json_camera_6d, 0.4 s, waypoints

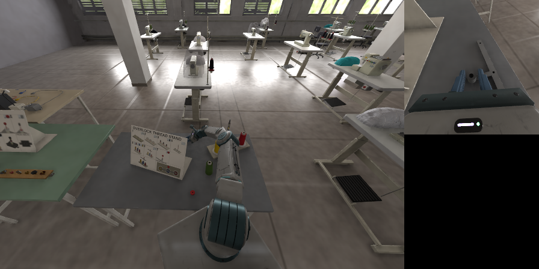R -140 46 1162, -76 33 56, 22 -68 70, 29. Base. Head -27 44. Camera 868, 0 -72 -70
{"arm": {"position": [-0.140, 0.046, 1.162], "rotation": [-0.614, -0.652, -0.445, 0.218, -0.682, 0.698], "gripper": 0.029}, "base": [0.000, 0.000, 0.000], "head": [-0.473, 0.770]}

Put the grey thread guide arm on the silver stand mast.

{"arm": {"position": [-0.140, 0.040, 1.156], "rotation": [-0.613, -0.654, -0.443, 0.222, -0.681, 0.698], "gripper": 0.000}, "base": [0.000, 0.000, 0.000], "head": [-0.472, 0.770]}
